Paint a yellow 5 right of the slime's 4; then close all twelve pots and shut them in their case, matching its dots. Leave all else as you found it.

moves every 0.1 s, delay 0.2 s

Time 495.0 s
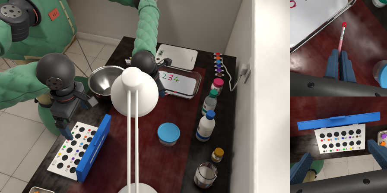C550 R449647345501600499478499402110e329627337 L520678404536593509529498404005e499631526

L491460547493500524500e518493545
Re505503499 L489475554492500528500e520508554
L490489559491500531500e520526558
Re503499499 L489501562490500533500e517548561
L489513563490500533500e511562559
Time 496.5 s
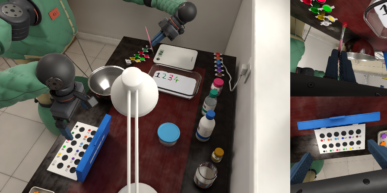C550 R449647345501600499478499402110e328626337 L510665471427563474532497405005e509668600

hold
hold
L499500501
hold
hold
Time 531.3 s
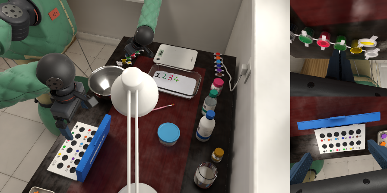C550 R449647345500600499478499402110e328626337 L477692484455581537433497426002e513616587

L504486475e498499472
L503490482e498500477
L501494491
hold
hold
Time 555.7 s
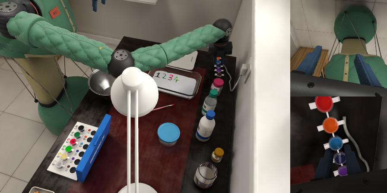C550 R599698470518598498597482483023e476645414 L440646527477595519451505413066e494574632

R462468495501501501500
R450467491501501502500
R445468487
R444471481501501502500
R443474476501502503500
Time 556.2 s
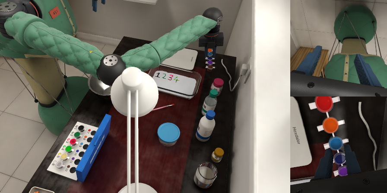C550 R582683467518598498597482482023e470639400 L440646527477595519451505413066e494574632

R441478473
R441481471501501503500
R443483470501501503500e465496464
R446484470500502503500e464494466
R446484469 Le502505501
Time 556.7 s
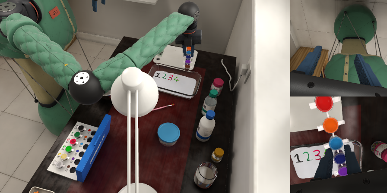C550 R552670453515599499597485480023e451636376 L440646526477595519451505413066e494574632

R447484468501501502500
R445483464501502503500
R444488462
R446488464500501503500
R447490465501502503500
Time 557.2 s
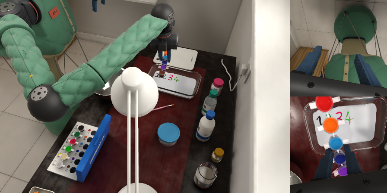C550 R522663435512599499597488477023e426632355 L440646526477595519451506413066e494574632

R448492464
R448491461500501502500
R449491459500502503500
R448491458
R447494460500501502500
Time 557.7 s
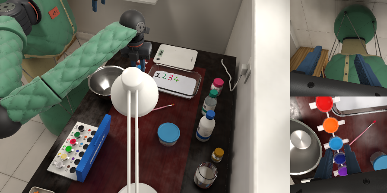C550 R494658414509600499596491475023e396631341 L440646526477595519451506413066e494575633

R447497461500502502500
R449500459501502502500
R452502457501501502500
R453505454500501502500
R455509454500502502500
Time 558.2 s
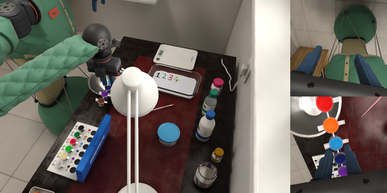C550 R466657390506600500596495472023e358630334 L440646526477595519451506413066e494575633

R458516454500502502500
R463522457500501502500
R468530459499501502500e459498509
R473536461499501501500e466501509
R479539465500501501500e474497508
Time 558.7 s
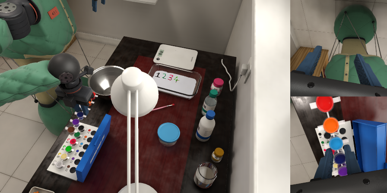C550 R444667365502600501595498469023e323627338 L440646526477595519451506413066e494575633

R482539469e482495506
R487531476e488497504
R492520485e496501501
R495509494e502502500
hold
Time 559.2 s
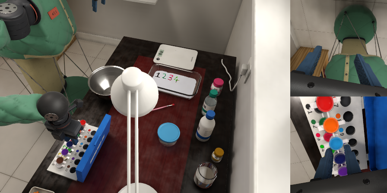C550 R434687348501600501595500468023e308626342 L440646526477595519451506413066e494575633

R499499501
hold
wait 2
R500498502
R500497503
R500497503
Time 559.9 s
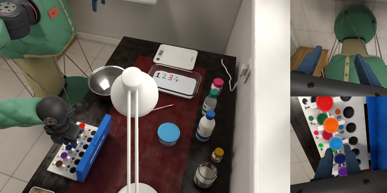C550 R434688347501600501595499468023e307626343 L440646526477595519451506413066e494575633

hold
hold
R506500500498501496500e504506499
R514502499497501492500e504508498
R519505499497500490500
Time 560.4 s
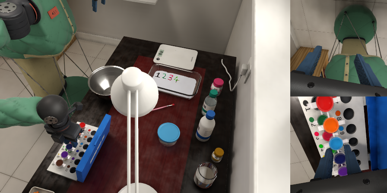C550 R434688348501600501595499468023e307626343 L440646526477595519451506413066e494575633

R520507499497500490500
R513512500498501493500
R505510499
R500505500
hold
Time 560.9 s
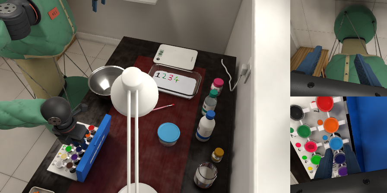C550 R443692347516599496593484467023e309628342 L440646526477595519451506413066e494575633

hold
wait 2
R499499500
R499500500499499500500
R499502500
R499504501
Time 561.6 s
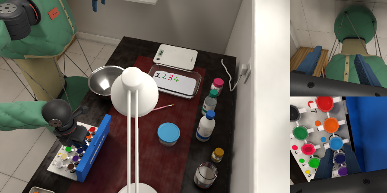C550 R443694346516599496593483467023e309628342 L440646526477595519451506413066e494575633

R499504501
R500503501
R500503500
R500504500
hold
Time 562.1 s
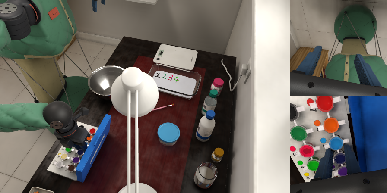C550 R443697346516599495593483468023e309628342 L440646526477595519451506413066e494575633

R499498501
hold
hold
hold
hold
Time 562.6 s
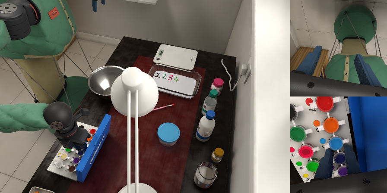C550 R443698346516599495593483468023e309628342 L440646526477595519451506413066e494575633

hold
R500498501500500500505
hold
R500498501500500500515
R499499501500500500514
hold
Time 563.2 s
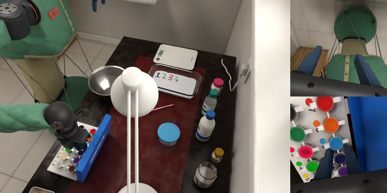C550 R443698346516599495593483468033e309628342 L440646526477595519451506413066e494575633

hold
R499492502
R497479504
R493467505
R489461504
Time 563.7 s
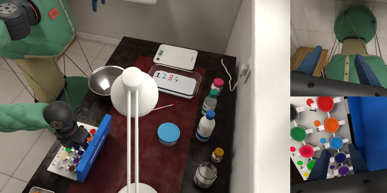C550 R443696346516599495593483468038e309628342 L440646526477595519451506413066e494575633

R490454503
R496447503e504502499
R502442502501500501505e514504495
R507444499501500502500e524505491
R514452496501500504523
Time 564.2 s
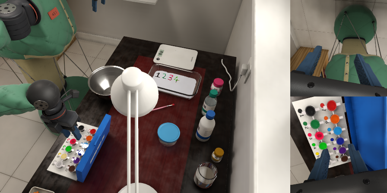C550 R440672348516599495593483468037e305627344 L440646526477595519451506413066e494576634

R525468493502500507500
R531490492503500509505
R532513493503500508500
R524522495502500506500
R510512498
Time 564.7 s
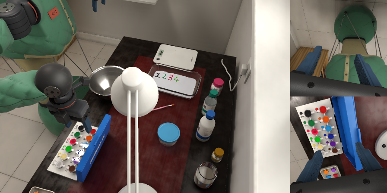C550 R451656344505600500595495468066e323628338 L440646526477595519451506413066e494575633

R501500501
hold
hold
hold
hold
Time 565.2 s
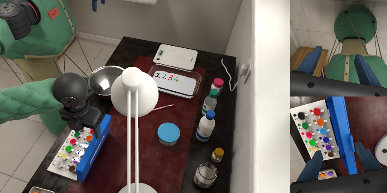C550 R456661343501600501595499468066e331629336 L440646526477595519451506413066e494575633

R499499500
hold
R499498501
hold
hold
